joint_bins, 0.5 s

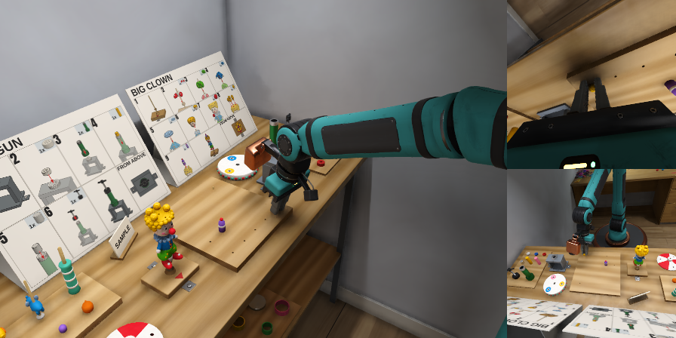R joints 4 -4 121 3 48 -10, 630 -33 15, 27 2 -96, -8 100 0, 13. Camera 50 528 645, 65 -54 -54, -64 -77 -1

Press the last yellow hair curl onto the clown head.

123 122 115 126 147 133 22
